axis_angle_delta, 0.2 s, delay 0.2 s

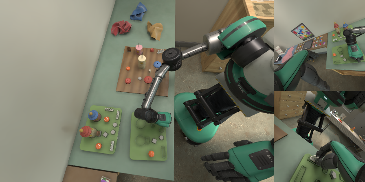R 486 -40 57, -7 2 -100, -90 44 7, 0, tips 15 41 125, 24 54 126, 6 55 125, -10 43 56, -22 41 51. L 438 153 361, 0 0 -100, -100 0 0, 96, tips 15 12 123, 21 -106 124, 4 -106 125, -13 -107 122, -28 -104 102. Base. Camera 655 30 797, -12 -37 -92, -92 39 -3

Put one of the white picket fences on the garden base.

right position: 0.0 0.0 -0.9; thumb: 0.2 1.5 -0.5; index: -0.2 -0.7 -0.3; middle: 0.0 -0.6 -0.3; ring: 0.0 0.0 0.0; little: 0.0 0.0 0.0
base: 0.0 0.0 0.0
